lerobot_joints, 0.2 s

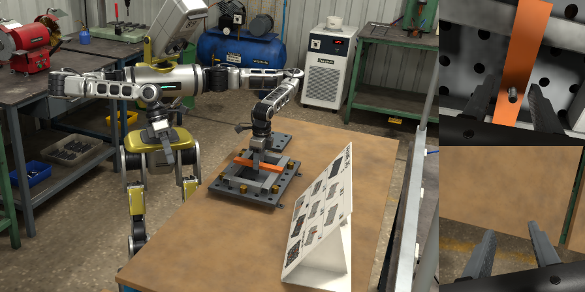R joints 110 31 -98 99 -93 69 -14, 522 -60 235, 43 20 -88, 90 -14 41, 42. L joints 97 79 -106 127 -94 82 99, 330 310 79, 0 0 -100, -77 63 0, 44. Torso joints 429. Base. Camera 1787 -296 915, -86 26 -44, 27 96 4
{"right_j1.pos": 110.3, "right_j2.pos": 30.9, "right_j3.pos": -98.1, "right_j4.pos": 98.8, "right_j5.pos": -92.5, "right_j6.pos": 69.1, "right_j7.pos": -14.0, "right_grip.pos": 38, "left_j1.pos": 97.4, "left_j2.pos": 78.8, "left_j3.pos": -105.9, "left_j4.pos": 127.3, "left_j5.pos": -94.2, "left_j6.pos": 82.2, "left_j7.pos": 99.3, "left_grip.pos": 40, "t1.pos": 429.2, "forward.pos": 0.0, "left.pos": 0.0, "turn_left.pos": 0.0}

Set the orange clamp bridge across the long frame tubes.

{"right_j1.pos": 110.3, "right_j2.pos": 30.9, "right_j3.pos": -98.1, "right_j4.pos": 98.8, "right_j5.pos": -92.5, "right_j6.pos": 69.1, "right_j7.pos": -14.0, "right_grip.pos": 38, "left_j1.pos": 97.5, "left_j2.pos": 78.9, "left_j3.pos": -105.8, "left_j4.pos": 127.4, "left_j5.pos": -94.0, "left_j6.pos": 82.4, "left_j7.pos": 99.3, "left_grip.pos": 40, "t1.pos": 429.1, "forward.pos": 0.0, "left.pos": 0.0, "turn_left.pos": 0.0}
